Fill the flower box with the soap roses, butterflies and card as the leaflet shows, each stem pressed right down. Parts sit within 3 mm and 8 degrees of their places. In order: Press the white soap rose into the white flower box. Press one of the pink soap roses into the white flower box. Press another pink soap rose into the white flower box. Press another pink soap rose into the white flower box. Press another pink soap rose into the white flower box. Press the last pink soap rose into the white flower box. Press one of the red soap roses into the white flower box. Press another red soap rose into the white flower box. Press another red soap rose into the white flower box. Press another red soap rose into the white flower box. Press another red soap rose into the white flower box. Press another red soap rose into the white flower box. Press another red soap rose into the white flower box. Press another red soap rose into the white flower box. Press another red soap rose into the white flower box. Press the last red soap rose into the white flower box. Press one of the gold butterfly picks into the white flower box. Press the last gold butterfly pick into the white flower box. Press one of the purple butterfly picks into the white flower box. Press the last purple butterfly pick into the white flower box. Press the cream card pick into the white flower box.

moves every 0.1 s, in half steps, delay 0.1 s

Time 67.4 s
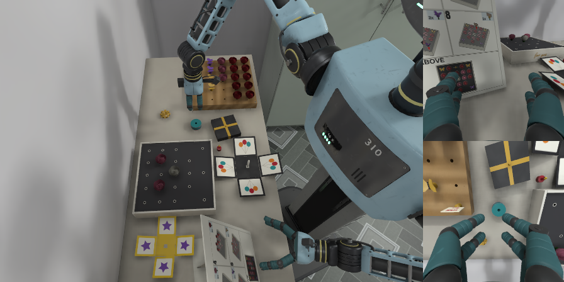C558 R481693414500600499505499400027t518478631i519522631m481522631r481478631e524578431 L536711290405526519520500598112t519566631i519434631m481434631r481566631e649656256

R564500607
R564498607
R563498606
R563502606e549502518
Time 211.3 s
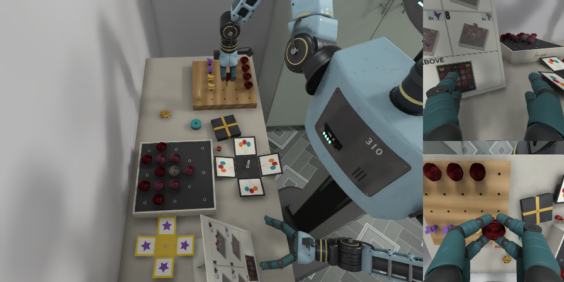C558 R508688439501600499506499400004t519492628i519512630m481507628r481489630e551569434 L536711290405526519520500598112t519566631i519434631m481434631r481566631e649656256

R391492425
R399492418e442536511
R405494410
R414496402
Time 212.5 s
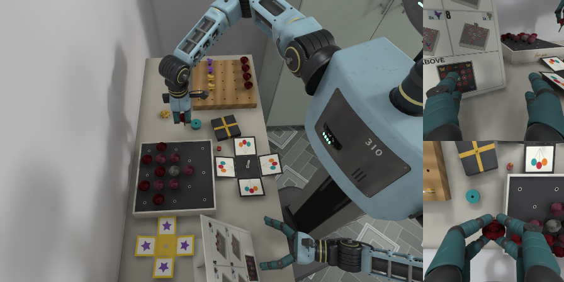C558 R469687385502600500505500400004t519492628i519512630m481506627r481489630e522619438 L536711290405526519520500598112t519566631i519434631m481434631r481566631e649656256

R489494373
R492494366
R493492364
R494494367
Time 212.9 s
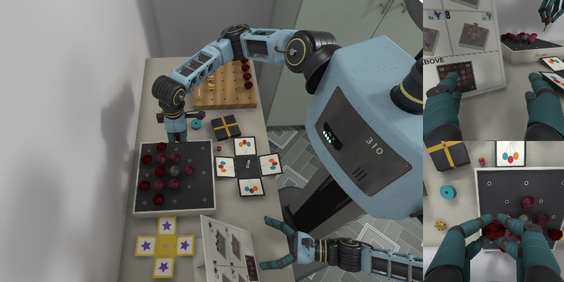C558 R468686366501600500505500400004t519492628i519512630m481506627r481489630e516638427 L536711289405526519520500598112t519566631i519434631m481434631r481566631e649655256

R492498368
R492502368
R494502370
R495508378
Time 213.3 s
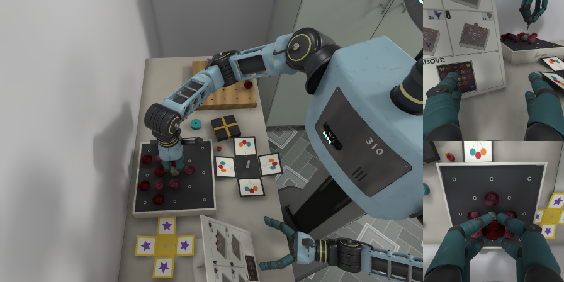C558 R466686343501600501505500400004t519492628i519512630m481506627r481489630e507648408 L536711289405526519520500598112t519566631i519434631m481434631r481566631e649655256

R494518392
R494530415
R494538445
R495542474
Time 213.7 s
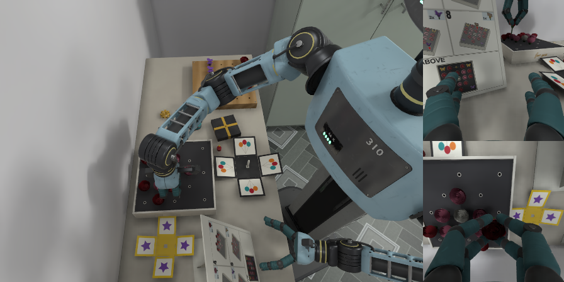C558 R465690325501600501505501400004t519492628i519512630m481506627r481489630e502651390 L536711289405526519520500598112t519566631i519434631m481434631r481566631e649655256

R496538492
R498528499
R502514501499500502500
R502506501
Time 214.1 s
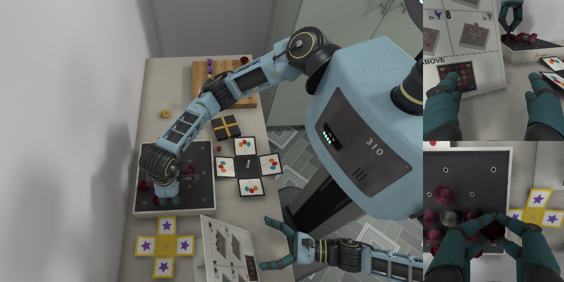C558 R464696322501600500506500400004t519492628i519512630m481506627r481489630e502652387 L536711289405526519520500598112t519566631i519434631m481434631r481566631e649655256

hold
hold
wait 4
R503498502
hold
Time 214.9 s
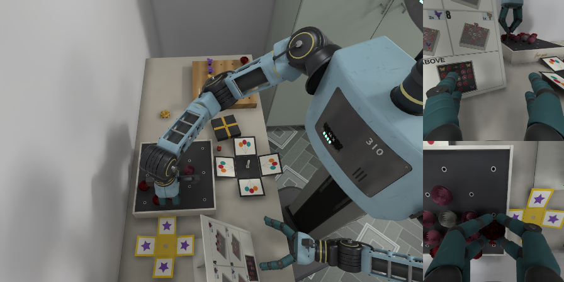C558 R464696322500600500505500400004t519492628i519512630m481506627r481489630e502652388 L536711289405526519520500598112t519566631i519434631m481434631r481566631e649655256

hold
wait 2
R502502501
R503506500
R504510501
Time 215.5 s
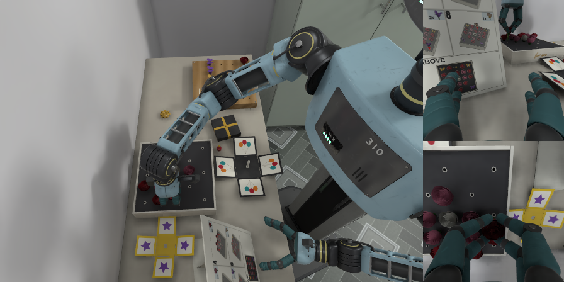C558 R464696323500600500505500400004t519492628i519512630m481506627r481489630e503653388 L536711289405526519520500598112t519566631i519434631m481434631r481566631e649655256

R504510501
R503508502
R502506501
R502506501
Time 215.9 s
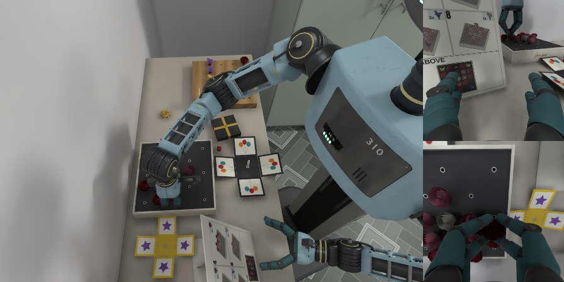C558 R464698323500600500505500400004t519492628i519512630m481506627r481489630e503653388 L536711289405526519520500598112t519566631i519434631m481434631r481566631e649655256

R500506500
R502508501
R503508500
R504510501
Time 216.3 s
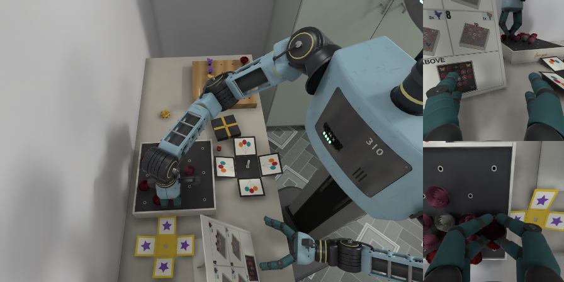C558 R464700323500600500505500400004t519492628i519512630m481506627r481489630e503653388 L536711289405526519520500598112t519566631i519434631m481434631r481566631e649655256

R502512501
R500514503
R500514503
R502512501
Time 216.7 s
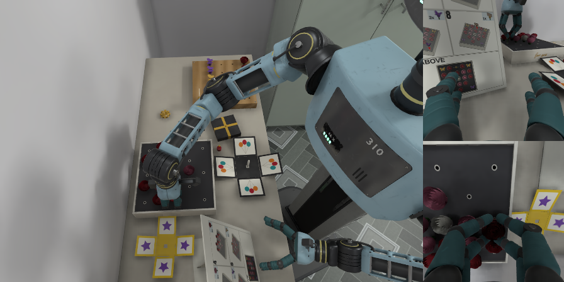C558 R464702323500600500505500400004t519492628i519512630m481506627r481489630e504654388 L536711289405526519520500598112t519566631i519434631m481434631r481566631e649655256

R502512501
R502512501
R502512501
R502512501
